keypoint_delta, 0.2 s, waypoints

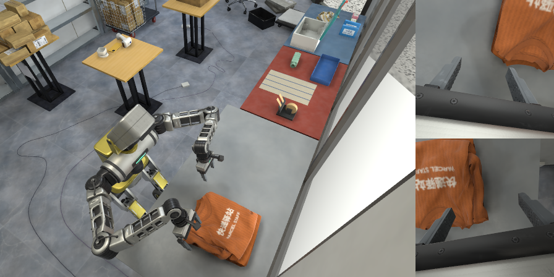R -50 1120 334, 36 91 -18, -32 -6 -94, 109. L 16 1170 666, 19 98 -9, -44 0 -90, 77. Base. Camera 1391, 1 80 60, 100 -1 0

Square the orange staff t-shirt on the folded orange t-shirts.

done
